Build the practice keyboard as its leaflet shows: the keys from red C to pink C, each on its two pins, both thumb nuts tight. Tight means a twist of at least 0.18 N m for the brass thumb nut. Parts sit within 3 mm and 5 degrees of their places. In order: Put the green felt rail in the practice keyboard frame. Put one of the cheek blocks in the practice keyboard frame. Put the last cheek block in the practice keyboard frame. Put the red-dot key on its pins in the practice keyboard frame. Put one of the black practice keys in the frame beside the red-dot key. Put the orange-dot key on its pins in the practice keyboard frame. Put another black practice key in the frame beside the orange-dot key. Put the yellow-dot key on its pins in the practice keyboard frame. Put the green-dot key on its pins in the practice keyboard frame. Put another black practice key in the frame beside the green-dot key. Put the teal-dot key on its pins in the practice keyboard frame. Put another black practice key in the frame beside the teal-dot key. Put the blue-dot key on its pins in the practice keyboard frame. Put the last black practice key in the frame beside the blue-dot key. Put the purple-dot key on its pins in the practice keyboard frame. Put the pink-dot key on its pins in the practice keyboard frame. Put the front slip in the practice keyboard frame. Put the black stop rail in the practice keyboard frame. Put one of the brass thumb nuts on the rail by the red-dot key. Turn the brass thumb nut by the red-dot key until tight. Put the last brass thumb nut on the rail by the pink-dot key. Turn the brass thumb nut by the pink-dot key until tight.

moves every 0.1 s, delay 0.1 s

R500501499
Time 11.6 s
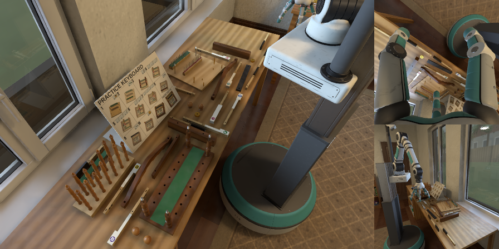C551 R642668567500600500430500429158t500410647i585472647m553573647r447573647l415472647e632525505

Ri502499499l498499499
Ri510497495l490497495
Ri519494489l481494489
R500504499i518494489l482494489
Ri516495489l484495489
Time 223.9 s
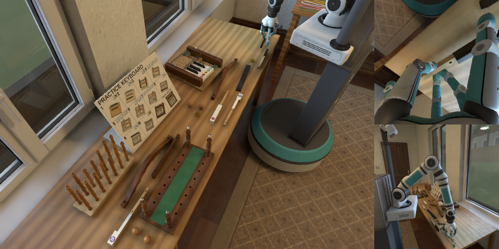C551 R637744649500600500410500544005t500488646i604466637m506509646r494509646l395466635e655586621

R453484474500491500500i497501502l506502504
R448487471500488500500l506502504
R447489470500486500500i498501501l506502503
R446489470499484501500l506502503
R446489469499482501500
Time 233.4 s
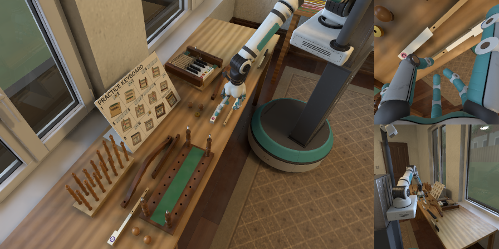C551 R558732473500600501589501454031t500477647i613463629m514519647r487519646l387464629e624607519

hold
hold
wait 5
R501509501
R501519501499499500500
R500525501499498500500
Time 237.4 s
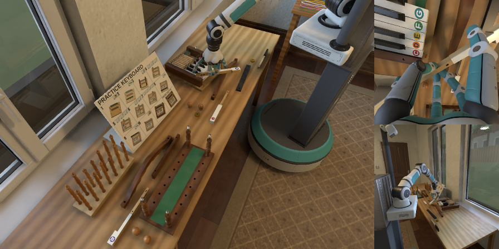C551 R531721531501600500513500401006t500489646i589471645m506509646r494510646l411471645e614603550

R475490557501532500500
R475491557501529500500
R475492556500527500500
R476496556500523500500
R477503555501519500500
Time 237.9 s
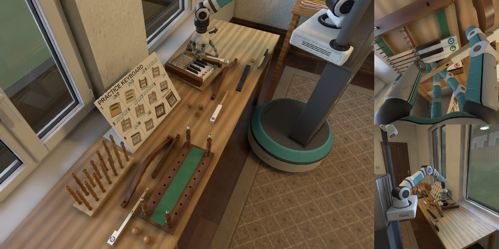C551 R517717562501600499458500409006t500489646i589471645m506509646r494509646l412471645e608611565

R481515545501514501500
R486524531500509501500
R493525515500505501500m488477482
R499520505
R501511500
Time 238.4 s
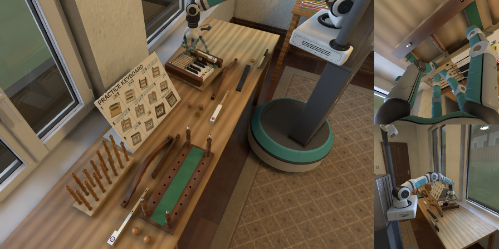C551 R509726580501600499441500419006t500489646i589471645m506509646r494509646l412471645e604627572

R502504500500499500500
hold
hold
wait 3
R502499499
hold
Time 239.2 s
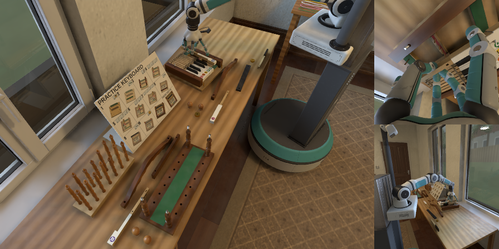C551 R509728580501600499442500419006t500489646i589471645m506509646r494509646l412471645e603628572

Rm488477482r512479483
hold
hold
R502503500500500499500
R502505500499501498500
R502504500499501498500
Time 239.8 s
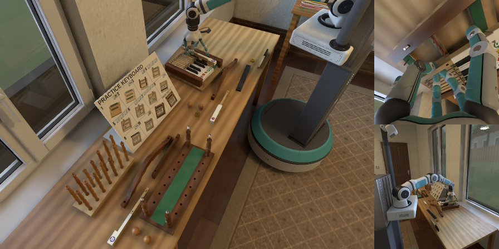C551 R509729579503600498441500419006t500489646i589471645m506509646r494509646l412471645e603630572

hold
hold
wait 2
Rm489476482
R501501500500499500500
R501503501
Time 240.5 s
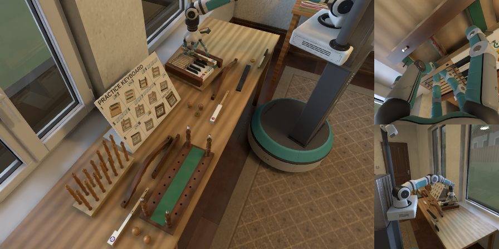C551 R510729580504600498441501419006t500489646i589471645m506509646r494509646l412471645e603631572

R502504501
R502504500
R502505500
R502505500
R501505500
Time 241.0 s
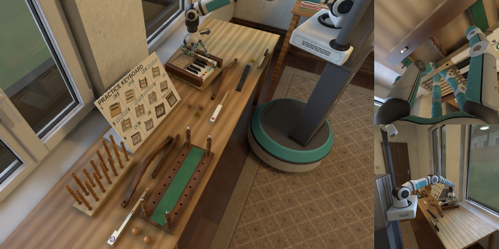C551 R510732580504600498442501419006t500489646i589471645m506509646r494509646l412471645e603633572

R501504500
R502505500
R502505500
R502505500
R502505500
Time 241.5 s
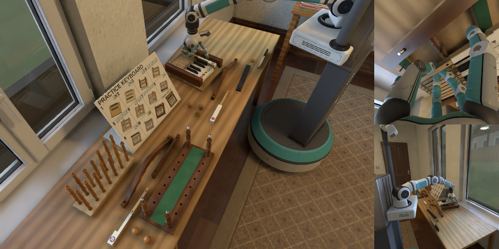C551 R510734580504600498442501419006t500489646i589471645m506509646r494509646l412471645e602635572

R502505500
R501504500
Rt501526481m490476482r511479483
R502500500
hold
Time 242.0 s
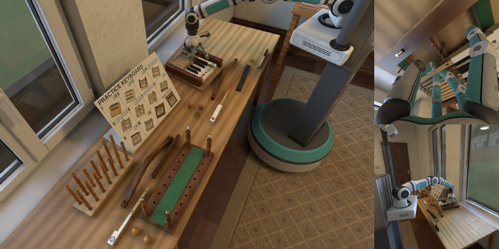C551 R510735580503600498442500419005t500489646i589471645m506509646r494509646l412471645e602636572

hold
hold
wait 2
Rt501517490m493485491r507487491
Rt500503499m499497499r501498499
Rt500499500m500501500r500501500
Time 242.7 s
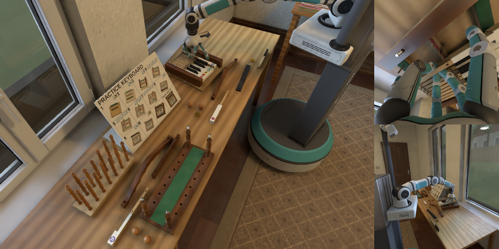C551 R510735580504600498442501419006t500489647i589471645m506509646r494509646l412471645e602635572

Rm501500500
Rt500500499m501500499r500500499
Rt500500499m501500499r499500499
Rt500498499i503499499m503502499r499501499l497499499
Rm503502500r499501500
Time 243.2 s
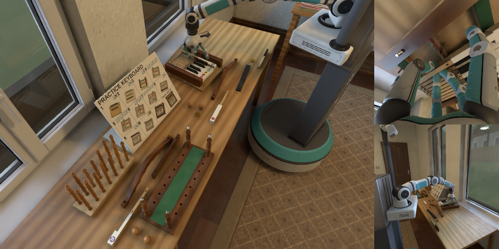C551 R510735580504600498442501419011t500486647i589471645m507511646r492511646l411471645e602635572

Rt500498500m503502500r499501500
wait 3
Rm501501501
hold
R502496500
R502488500
